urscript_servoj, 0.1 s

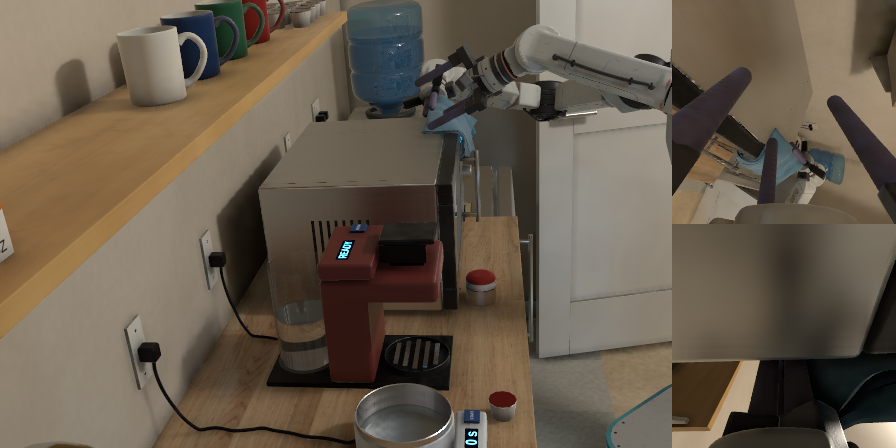R joints 142 113 57 105 125 66 57, 546 -487 321, 70 70 -11, -55 45 -70, 8. L joints 101 2 101 74 66 52 96, 679 -321 387, 44 -76 -47, 23 -41 88, 100. Torso joints 778. Camera 1713 889 793, -49 -78 -38, -82 56 -10
servoj([2.4804, 1.9807, 1.0032, 1.8388, 2.1802, 1.1458, 0.9922]) # right
rq_move(237) # right
servoj([1.7651, 0.0340, 1.7682, 1.2908, 1.1513, 0.9002, 1.6793]) # left
rq_move(34) # left
set_torso([0.778])

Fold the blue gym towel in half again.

servoj([2.5033, 1.9408, 0.9622, 1.7837, 2.2087, 1.1411, 0.9606]) # right
rq_move(246) # right
